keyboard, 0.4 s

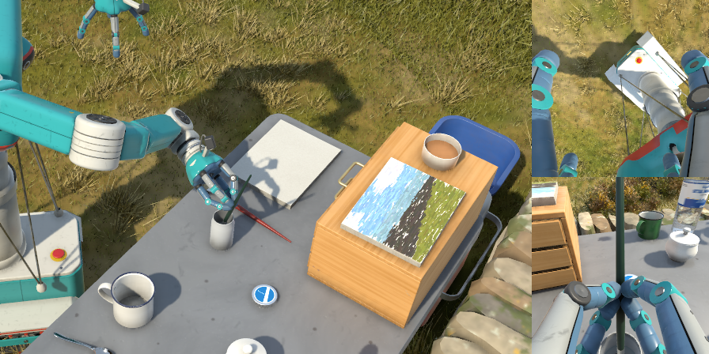R 60 1370 1268, 64 26 -73, -65 68 -33, 5, tips 0 -8 122, 10 0 123, 0 10 123, -10 0 123. L -228 1243 1651, 0 100 0, 21 0 -98, 126, tips 0 73 123, 73 0 123, 0 -73 123, -73 0 123. Camera 1521, 7 71 70, 100 -10 0

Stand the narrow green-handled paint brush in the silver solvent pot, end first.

R> a3 f13 w2 x5
